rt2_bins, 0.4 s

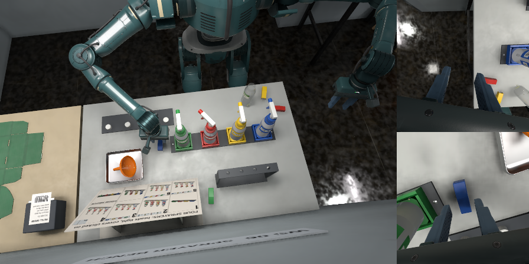R 414 -313 57, -1 0 -100, -12 -99 0, 38. L 434 374 254, 14 -4 -99, -26 -97 0, 40. Base. Camera 749 -167 1021, -34 3 -94, 13 99 -1

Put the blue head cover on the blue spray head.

0 128 128 125 128 128 128 166 128 128 128 128 128 128 162 128 128 128
